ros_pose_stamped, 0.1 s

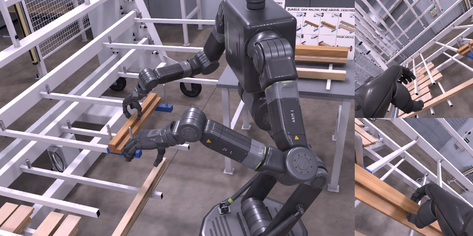R 471 -297 121, -2 3 -100, 86 -50 -3, 28, tips 14 23 124, 23 66 125, 6 66 125, -10 43 56, -22 42 51. L 433 313 350, 31 -14 -94, -84 41 -34, 60, tips 15 -9 124, 21 -84 125, 4 -84 125, -12 -85 122, -27 -87 109. Base. Camera 393 1243 1076, -7 -84 -54, -98 14 -10
right_pose: {position: {x: 0.4709, y: -0.2969, z: 0.1213}, orientation: {x: -0.867, y: -0.498, z: 0.002, w: 0.017}}
right_gripper: {position: 0.0280}
right_thumb: {thumb_x: 0.0144, thumb_y: 0.0231, thumb_z: 0.1242}
right_index: {index_x: 0.0230, index_y: 0.0658, index_z: 0.1253}
right_middle: {middle_x: 0.0062, middle_y: 0.0664, middle_z: 0.1251}
right_ring: {ring_x: -0.0097, ring_y: 0.0428, ring_z: 0.0558}
right_little: {little_x: -0.0220, little_y: 0.0418, little_z: 0.0507}
left_pose: {position: {x: 0.4330, y: 0.3131, z: 0.3495}, orientation: {x: -0.521, y: 0.835, z: -0.144, w: 0.098}}
left_gripper: {position: 0.0596}
left_thumb: {thumb_x: 0.0151, thumb_y: -0.0094, thumb_z: 0.1243}
left_index: {index_x: 0.0207, index_y: -0.0839, index_z: 0.1255}
left_middle: {middle_x: 0.0041, middle_y: -0.0840, middle_z: 0.1250}
left_ring: {ring_x: -0.0124, ring_y: -0.0847, ring_z: 0.1217}
left_little: {little_x: -0.0273, little_y: -0.0870, little_z: 0.1094}
base: {forward: 0.0000, left: 0.0000, turn_left: 0.000}

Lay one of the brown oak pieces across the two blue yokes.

right_pose: {position: {x: 0.4743, y: -0.2992, z: 0.1203}, orientation: {x: -0.867, y: -0.498, z: 0.001, w: 0.017}}
right_gripper: {position: 0.0134}
right_thumb: {thumb_x: 0.0186, thumb_y: 0.0566, thumb_z: 0.1120}
right_index: {index_x: 0.0216, index_y: 0.0491, index_z: 0.1196}
right_middle: {middle_x: 0.0057, middle_y: 0.0538, middle_z: 0.1201}
right_ring: {ring_x: -0.0099, ring_y: 0.0422, ring_z: 0.0556}
right_little: {little_x: -0.0217, little_y: 0.0418, little_z: 0.0506}
left_pose: {position: {x: 0.4319, y: 0.3137, z: 0.3498}, orientation: {x: -0.521, y: 0.835, z: -0.144, w: 0.098}}
base: {forward: -0.0001, left: 0.0000, turn_left: 0.000}
